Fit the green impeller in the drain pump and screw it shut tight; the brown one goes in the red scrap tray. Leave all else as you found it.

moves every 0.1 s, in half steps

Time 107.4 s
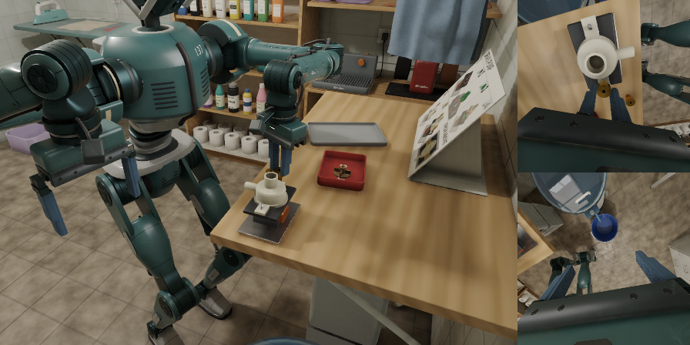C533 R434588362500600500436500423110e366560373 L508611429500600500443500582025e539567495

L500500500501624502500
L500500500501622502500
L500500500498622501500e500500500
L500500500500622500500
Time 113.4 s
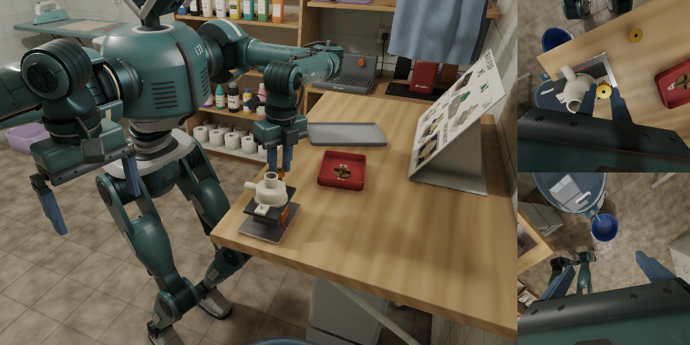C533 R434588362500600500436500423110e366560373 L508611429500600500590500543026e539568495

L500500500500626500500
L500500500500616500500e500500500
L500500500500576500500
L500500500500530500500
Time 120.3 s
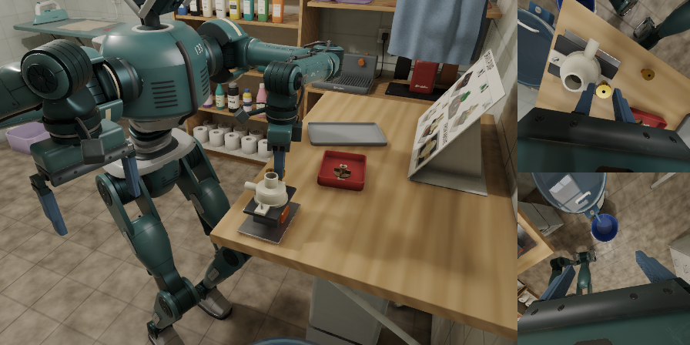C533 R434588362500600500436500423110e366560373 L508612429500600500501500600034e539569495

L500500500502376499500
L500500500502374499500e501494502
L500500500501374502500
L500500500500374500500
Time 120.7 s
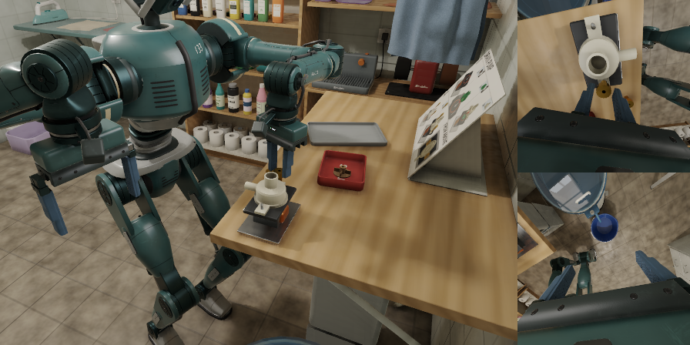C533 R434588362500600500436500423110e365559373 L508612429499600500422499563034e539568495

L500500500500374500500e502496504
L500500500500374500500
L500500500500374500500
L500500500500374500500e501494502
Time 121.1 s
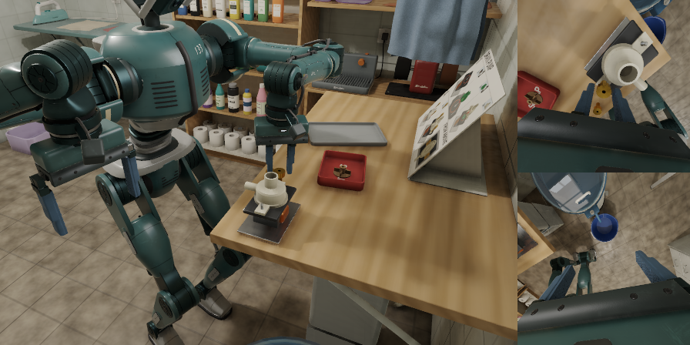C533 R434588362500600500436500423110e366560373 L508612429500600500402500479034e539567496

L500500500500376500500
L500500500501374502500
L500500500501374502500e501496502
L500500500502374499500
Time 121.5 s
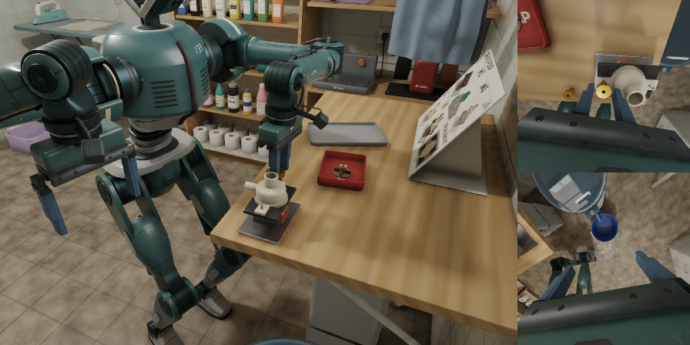C533 R434588362500600500436500423110e365560373 L508612429500600500456500410034e539566496

L501500502502374499495
L500500500500374500500e502494504
L500500500500390500488
L500500500500474500500
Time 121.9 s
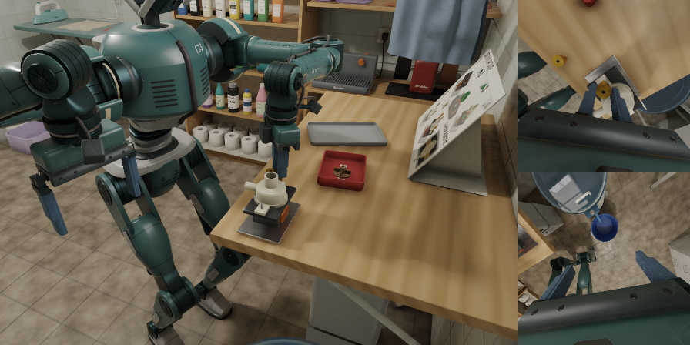C533 R434588362500600500436500423110e365559373 L508612429500600500533500406026e539565496

L500500500500566500500
L500500500500616500500e501502502
L500500500500626500500
L500500500500626500500
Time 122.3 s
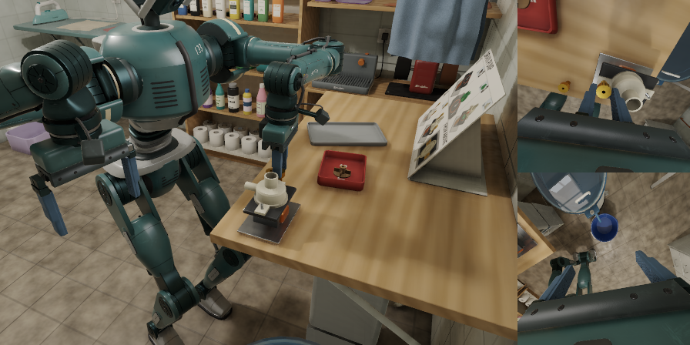C533 R434588362500600500436500423110e365560373 L508612429500600501456500410026e539566496

L500500500498626501500
L500500500498626501500e501500502
L500500500498626501500
L500500500500626500500
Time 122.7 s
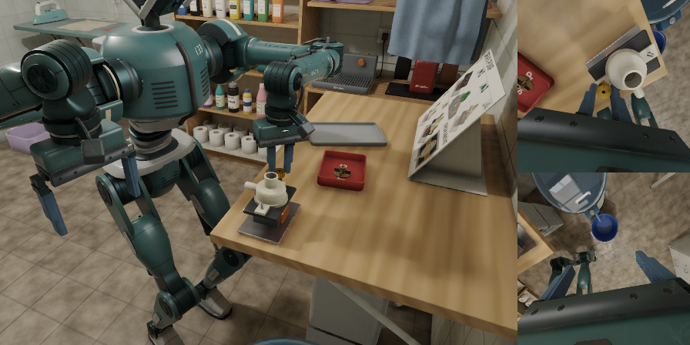C533 R434588362500600500436500423110e366560373 L508612429500600500402500478026e539566496

L500500500500626500500
L500500500500626500500
L500500500500626500500e501498502
L500500500500626500500
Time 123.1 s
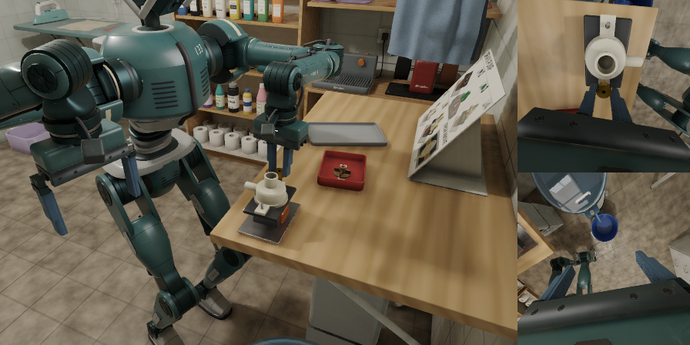C533 R434588362500600500436500423110e366560373 L508612429500600500422500563026e539568495

L500500500500626500500
L500500500500626500500
L500500500500626500500
L500500500500626500500e501498502
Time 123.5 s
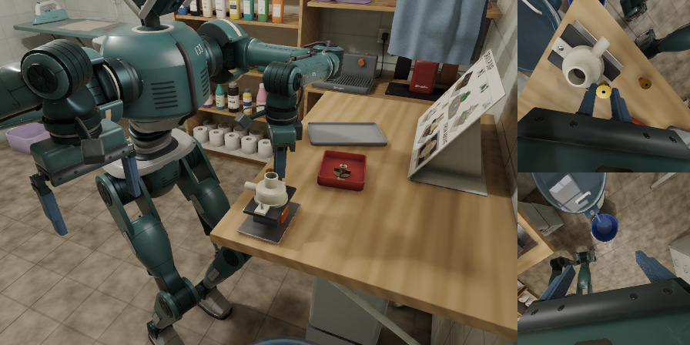C533 R434588362500600500436500423110e366560373 L508612429500600500500500600026e539569495

L500500500500626500500
L500500500500626500500
L500500500500626500500
L500500500500626500500e500500500
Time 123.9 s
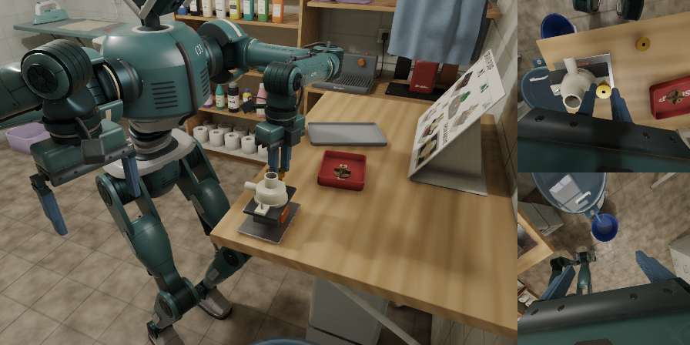C533 R434588362500600500436500423110e366560373 L508612429500600500578500562026e539569495

L500500500500626500500
L500500500500626500500
L500500500500616500500
L500500500501576502500
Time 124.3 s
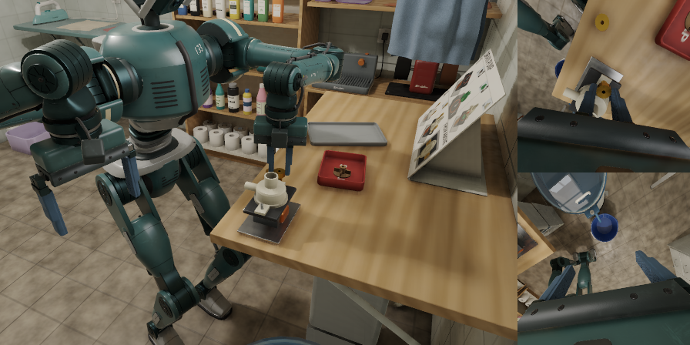C533 R434588362500600500436500423110e366560373 L508612429500600500599500483026e539570495

hold
L500498500500506500500
hold
L500498500500492500515
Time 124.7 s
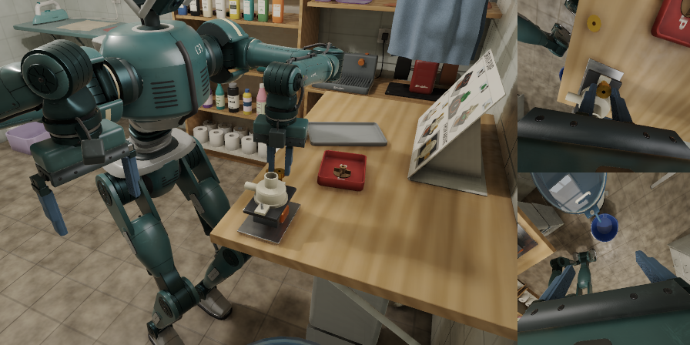C533 R434588362500600500436500423110e366560373 L508612429500600501597500477026e539570495

L500498500500450500507e502496504
L500500500500406500500
L500500500500382500500e502494504
L500502500500378500500
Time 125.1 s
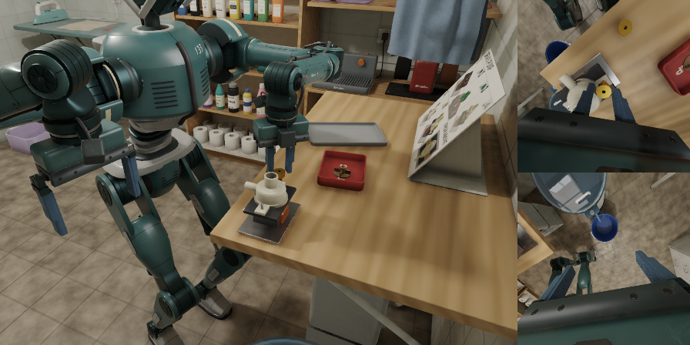C533 R434588362500600500436500423110e366560373 L508612429500600500591500541033e539569495

L500500500500378500500
L500500500500378500500
L500500500500378500500e501496502
L500500500500376500500
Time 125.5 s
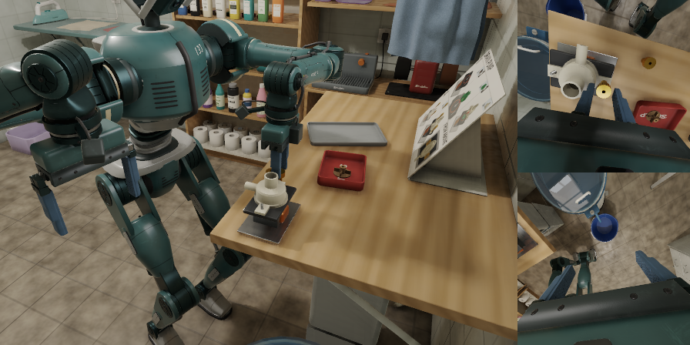C533 R434588362500600500436500423110e366560373 L508612429500600500527500596033e539569495

L500500500503376501500
L500500500501378502500e501496502
L500500500500378500500
L501500502502378499500
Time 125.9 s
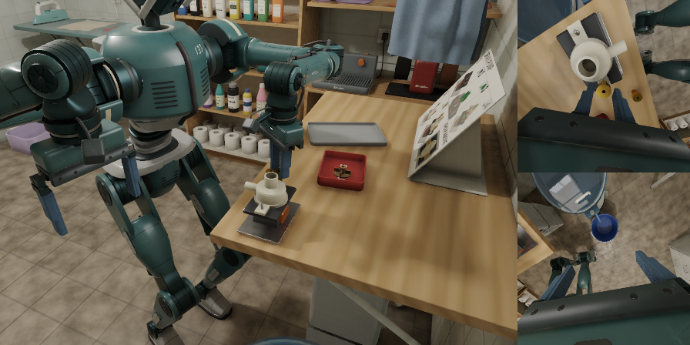C533 R434588362500600500436500423110e366560373 L508612429500600500443500582033e539568496

L500500500502378499500
L500500500500376500500e501494502
L500500500500378500500
L500500500500378500500
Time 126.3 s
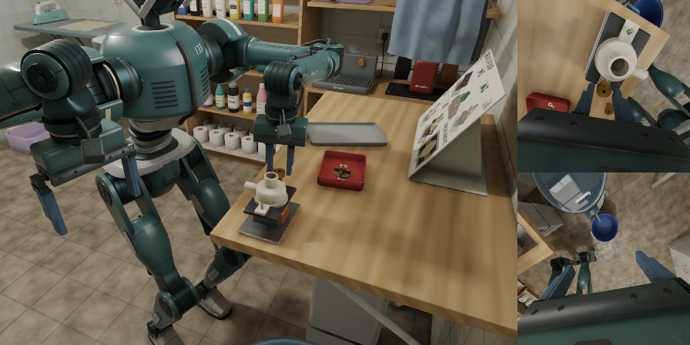C533 R434588362500600500436500423110e366560373 L508612429500600500400500509033e539567496

L500500500500376500500e501496502
L500500500500378500500
L500500500500378500500
L500500500501378502500e501496502
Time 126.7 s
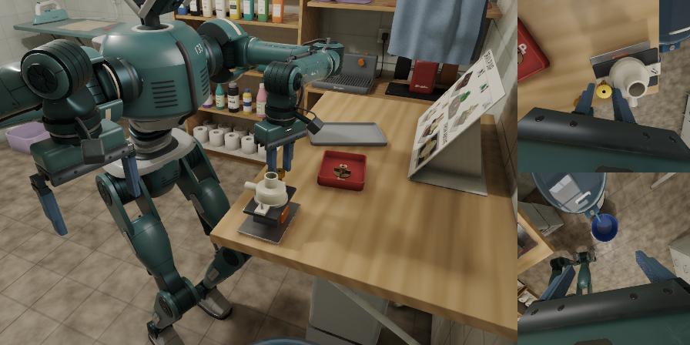C533 R434588362500600500436500423110e365560373 L508612429500600500429500430033e539567496

L500500500501376502500
L500500500500376500500
L500500500502378499500e501494502
L500500500502378499496
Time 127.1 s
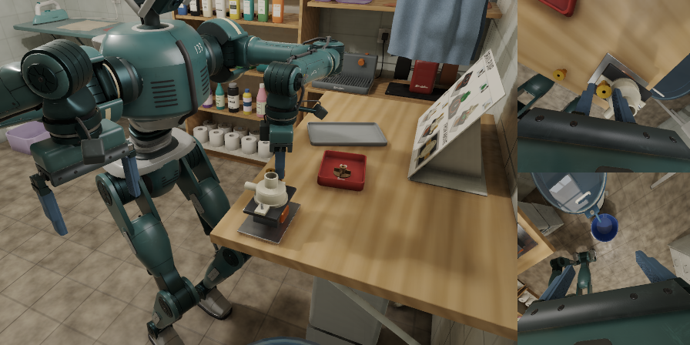C533 R434588362500600500436500423110e365559373 L508612429500600501509501400033e539566496

L500500500500376500500
L500502500500384500500e502494504
L500500500500426500500
L500500500500472500500
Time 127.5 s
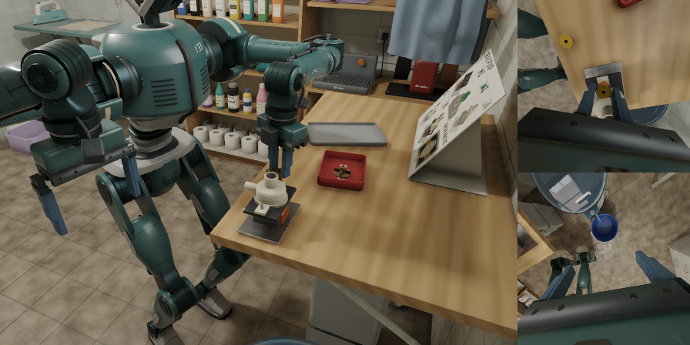C533 R434588362500600500436500423110e365559373 L508612429500600500568501426029e539565496

L500500500500496500500
hold
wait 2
L500500500500550500484
L500500500500600500500
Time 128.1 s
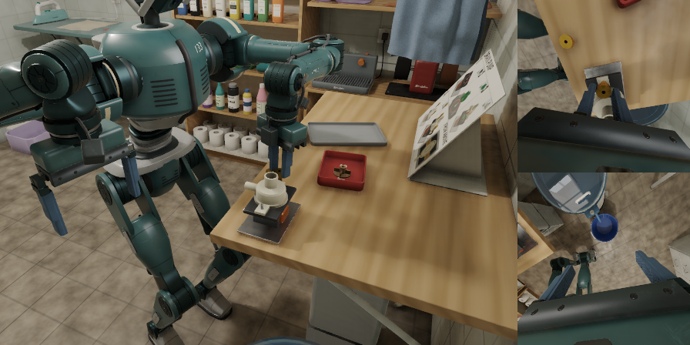C533 R434588362500600500436500423110e365559373 L508612429500600500559501419027e539565496

L498500501500624500500
L498500501498624501500e499502498
L498500501498626501500
L498500501498626501500
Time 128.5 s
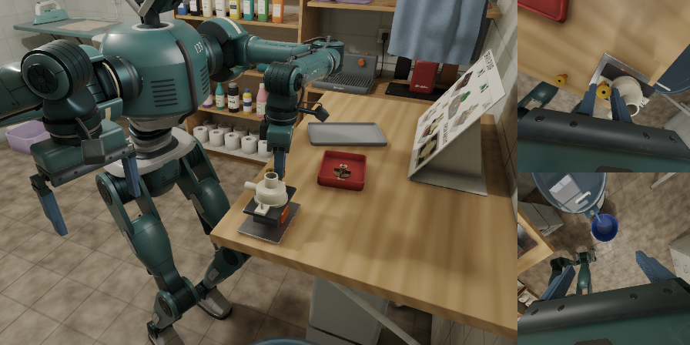C533 R434588362500600500436500423110e365559373 L508612429500600500475500403026e539566496

L498500501500626500500
L498500501500626500500e500500500
L498500501500628500500
L499500503501626502500
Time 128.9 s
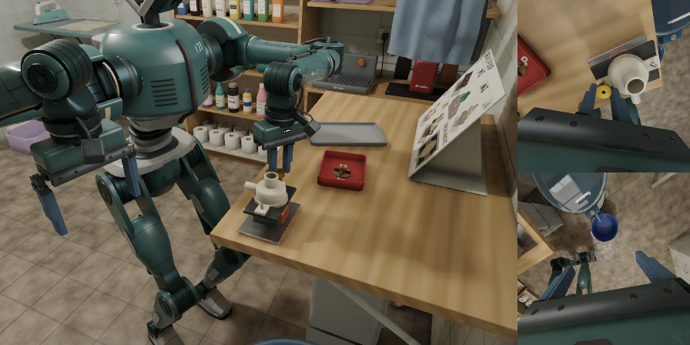C533 R434588362500600500436500423110e365559373 L508612429500600500409500460026e539566495

L499500503501626502500
L499500503501626502500e501500502
L499500503501626502500
L501502502501626502500
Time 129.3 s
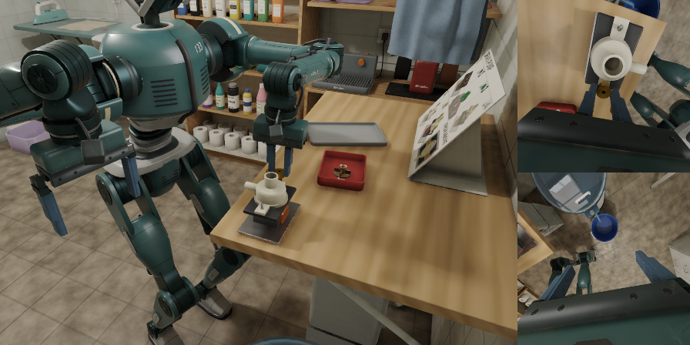C533 R434588362500600500436500423110e365559373 L508612429500600500411500546026e539567495

L501502502501626502500
L501504502501626502500e501502502
L501506502500626500500
L501506502500622500500
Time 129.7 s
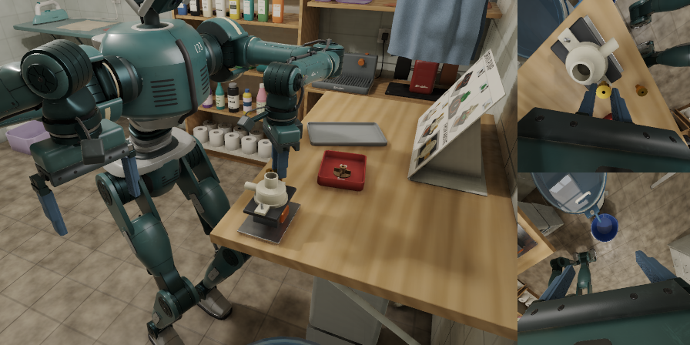C533 R434588362500600500436500423110e365559373 L508612429500600500481500598026e539568495

L501506502500600500500
L500506500500574500500
L500506500500560500500e501498502
L500506500500558500500
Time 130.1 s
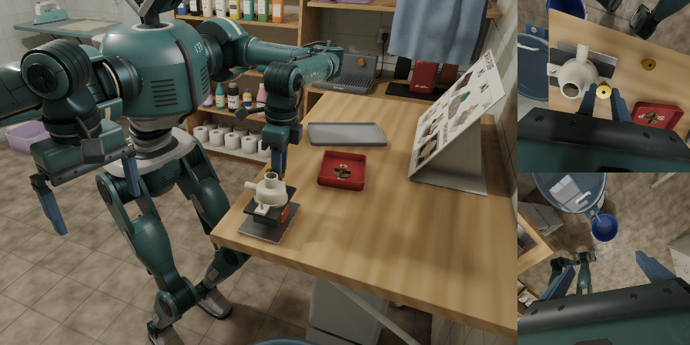C533 R434588362500600500436500423110e365559373 L508612429500600500539500592026e539568495

L500506500500560500500
L500506500500560500500
L500506500500560500500
L500506500500560500500
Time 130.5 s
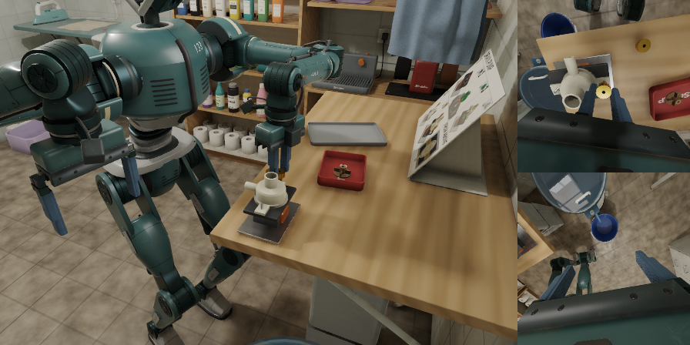C533 R434588362500600500436500423110e365559373 L508612429500600500573500568026e539568495

L500506500500560500500
L500506500500558500500
L500504500500544500500
L500504500500528500500
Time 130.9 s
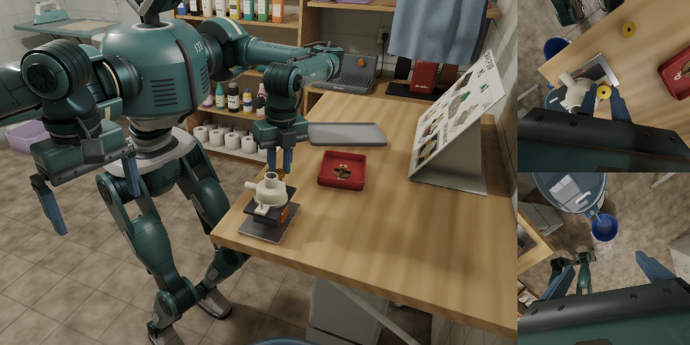C533 R434588362500600500436500423110e365559373 L508612429500600500593500536025e539569495

L500504500500522500500
L500504500500522500500
L500504500500522500500
L500504500500522500500e503496501
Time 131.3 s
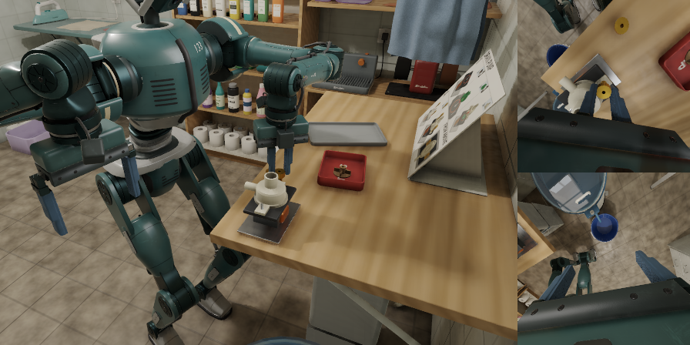C533 R434588362500600500436500423110e365559373 L508612429500600500597500523025e539569495

L500504500500522500500
L500500500500496500500
hold
L500500500500490500500
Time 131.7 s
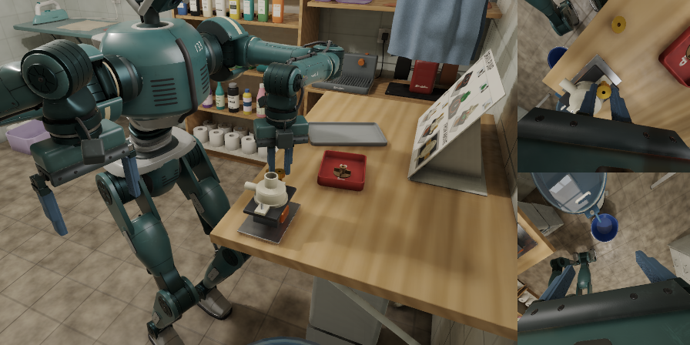C533 R434588362500600500436500423110e365559374 L508612429500600500598500520025e539569495

hold
hold
L500500500500498500515
L499500498500498500512
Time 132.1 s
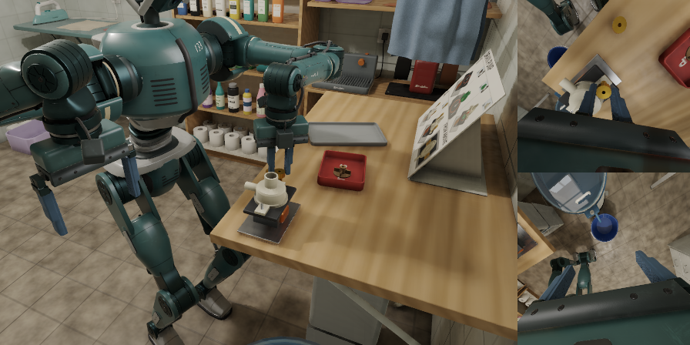C533 R434588362500600500436500423110e365559374 L508612429500600500598500520031e539569495

hold
hold
hold
hold
hold
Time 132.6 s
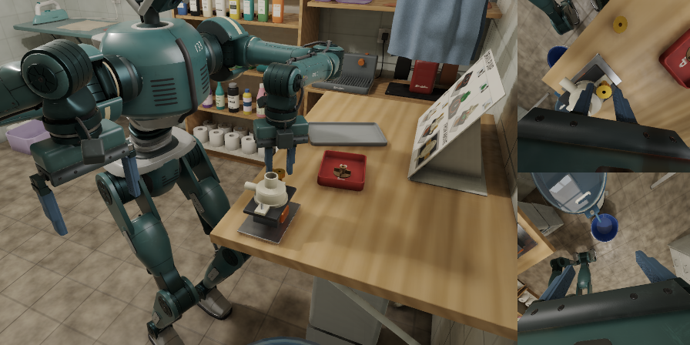C533 R434588362500600500436500423110e365559374 L508612429500600500598500521037e539569495

L500484500500478500500
L500466500500454500505
L501444502500426500500
L499436507500406500500e497444503
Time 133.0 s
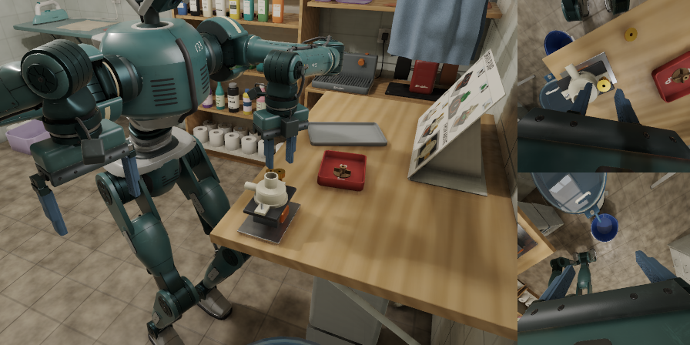C533 R434588362500600500436500423110e365559374 L508604429500600500583500556042e539566495

L497434519500394500497e503438518
L496446532500390500500e506454526
L495486545501392502500e512478534
L494528552503392501500e517500541
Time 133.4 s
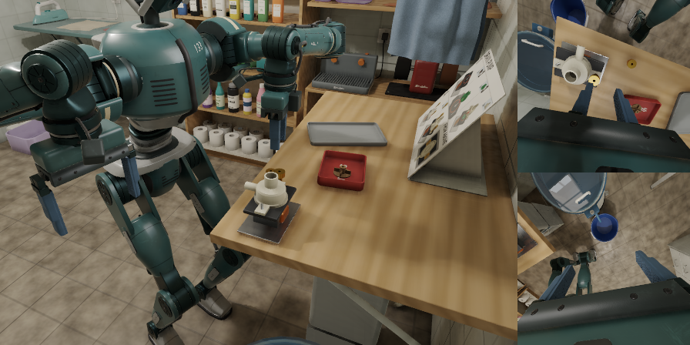C533 R434588362500600500436500423110e365559373 L507597436500600500520500598039e540556500

L494552552503392501500
L493558551500392500500
L494560548500392500500
L494558548501392502500
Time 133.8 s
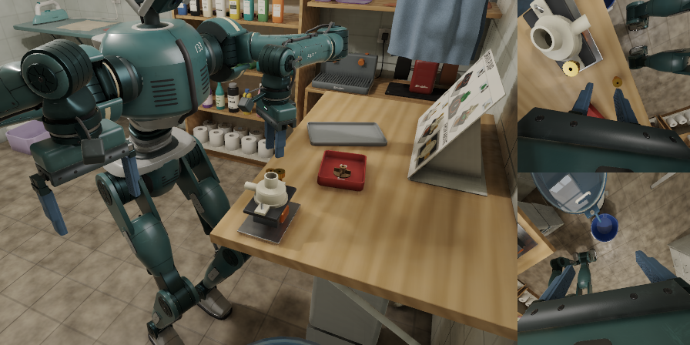C533 R434588362500600500436500423110e365559373 L505609446500600500446500584039e544560509

L493558546501392502500
L493556546503398501500
L493544535502428499500
L495532524500462500500
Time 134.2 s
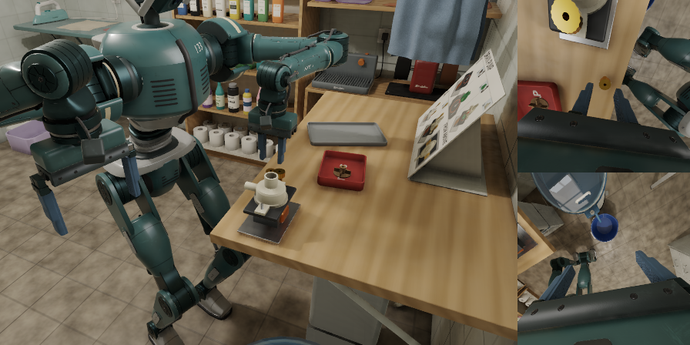C533 R434588362500600500436500423110e365559373 L504620454500600500408500539039e546565515

L498518512
L500510504
L501506502
L500504500
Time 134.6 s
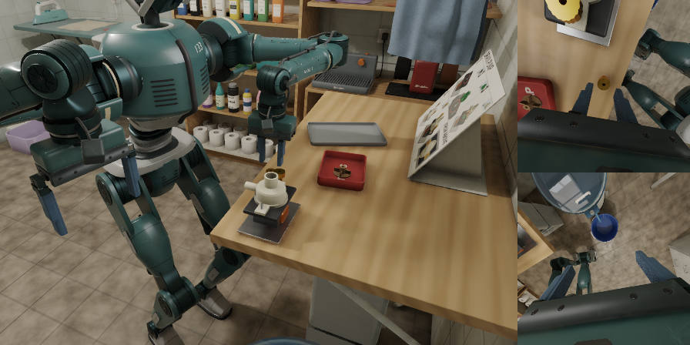C533 R434588362500600500436500423110e365559373 L504622456500600500407500536039e547567517

hold
hold
L499510498500500500503
L501518497
L501528497500500500495
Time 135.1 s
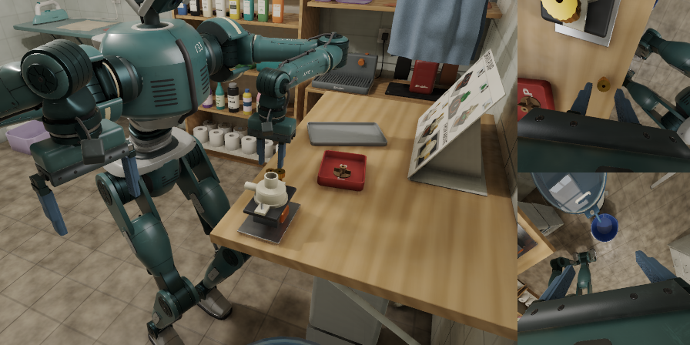C533 R434588362500600500436500423110e365559373 L504624455500600500407500536042e547568516

L500530500
L498526501
L500516500
L502508499
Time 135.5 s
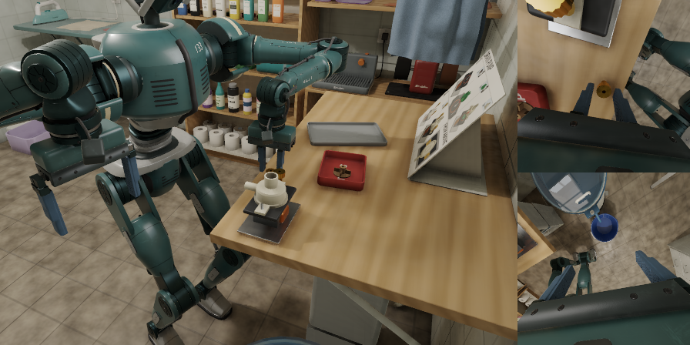C533 R434588362500600500436500423110e365559373 L504629455500600500407500536036e547571516

hold
hold
L500500500500500500479
hold
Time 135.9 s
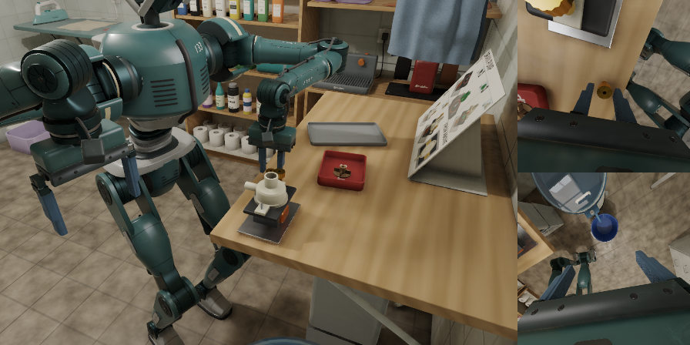C533 R434588362500600500436500423110e365559373 L504629455500600500407500536033e547571516

hold
hold
hold
hold
L500486500500480500500
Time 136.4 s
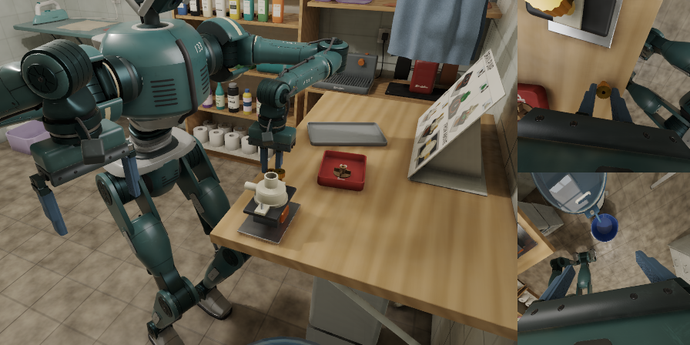C533 R434588362500600500436500423110e365559373 L504629455500600500407500536026e547571516

L499466498500458500500
L500440496502434499500
L499420492503416501500
L499408481502406499500
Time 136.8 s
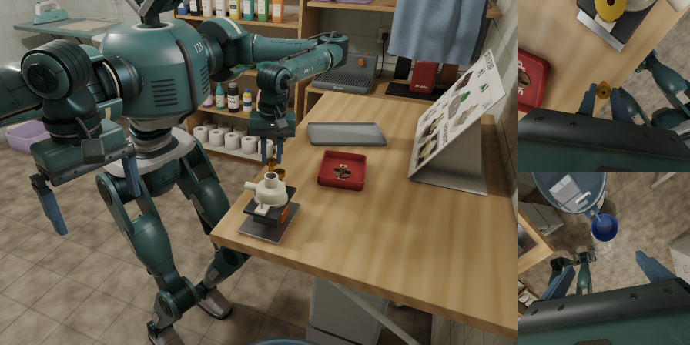C533 R434588362500600500436500423110e365559373 L504618454500600500400500494026e546566516

L497406467500406500500e488442470
L495416446500406500500e481442454
L492432428500406500500e472448438
L489452411502404499500
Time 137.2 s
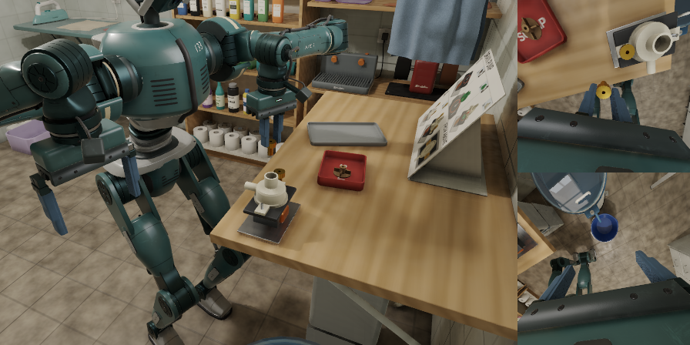C533 R434588362500600500436500423110e365559373 L503601444500600501426500433026e543554506

L487468401499406498500
L488476397499406498500
L489482396497406499500
L489490396497406499500
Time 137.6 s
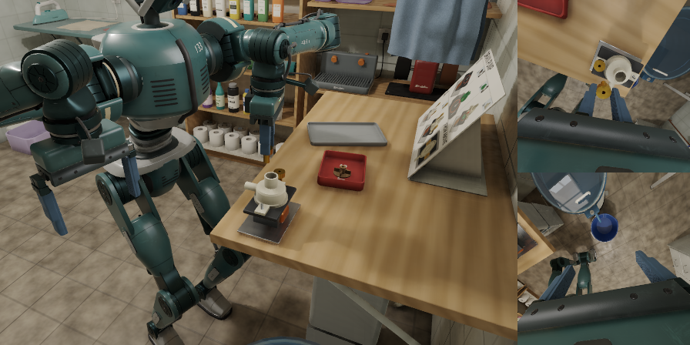C533 R434588362500600500436500423110e365559373 L500595424499600501485501401026e533549489

L488504399497406499500e439488426
L490530420499404498500e449502441
L495552446499410498500e469516461
L499554472497438499500
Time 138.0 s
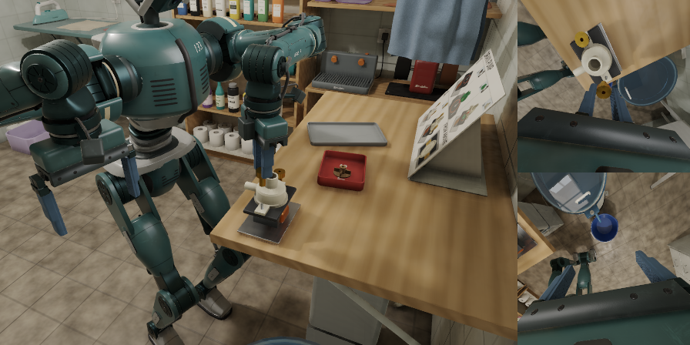C533 R434588362500600500436500423110e365559373 L498600407499600501549501413026e522549477

L502540490497470499500
L502524499
L500514500
L500508500
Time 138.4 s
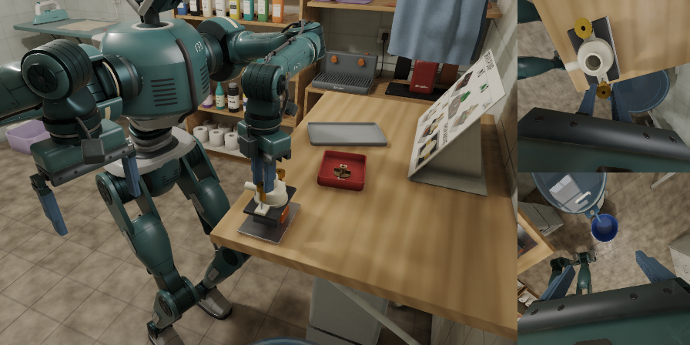C533 R434588362500600500436500423110e365559373 L498606406500600500561500420026e523552476

L500506500
L500504500
L500502500
L500502500
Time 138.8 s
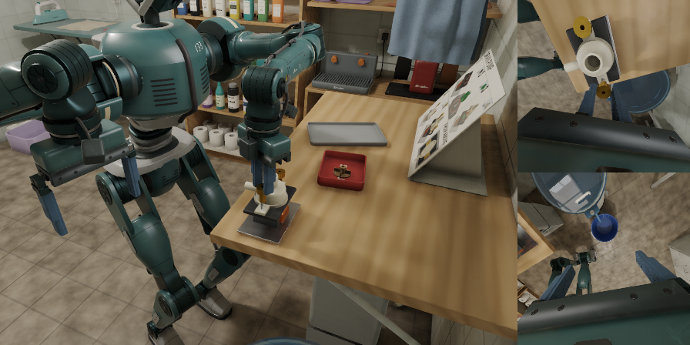C533 R434588362500600500436500423110e365559374 L498607406500600500560500420026e523553476

hold
hold
hold
L498500501500494500500
L494502502500482500500
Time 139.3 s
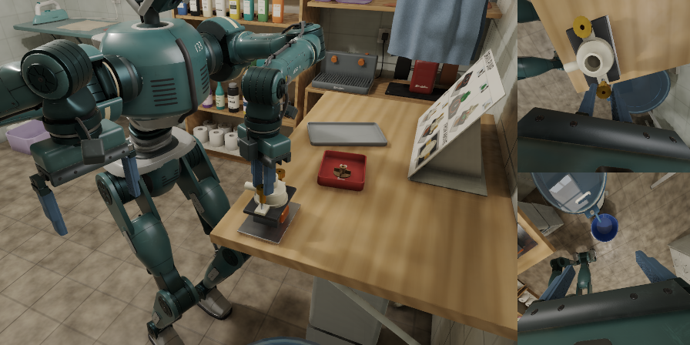C533 R434588362500600500436500423110e365559374 L498607406500600500561500421026e523553476

L495506504500474500500
L497510503500472500500
L498512501500478500500
L500512500
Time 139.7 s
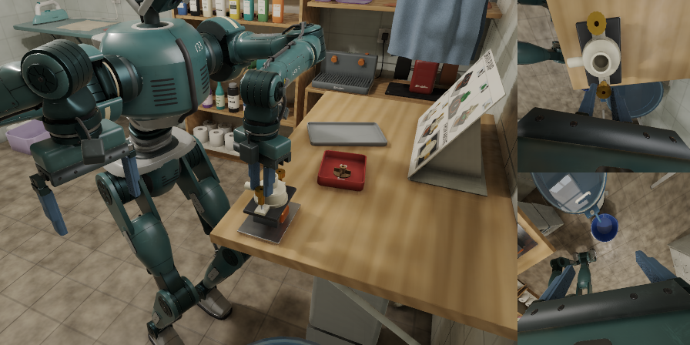C533 R434588362500600500436500423110e365559373 L497609406500600500575500433026e523553476

L498512501
L498514501
L498510501
hold
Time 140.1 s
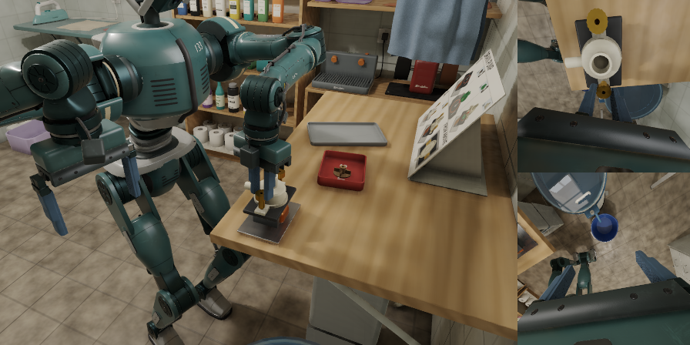C533 R434588362500600500436500423110e365559373 L497611406500600500575500434026e523554476

hold
L498500501500500500500
hold
L498500501500526500500
L498500501500572500500e500500500
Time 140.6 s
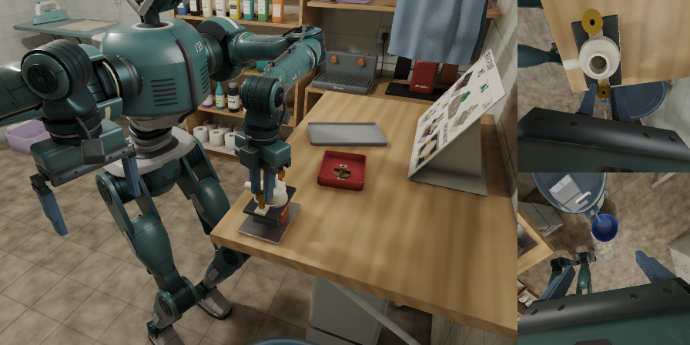C533 R434588362500600500436500423110e365559373 L497611406500600500567500425026e523555476

L498500501500608500500
L498500501500622500500
L498500501500624500500e502510499
L496500502500624500500
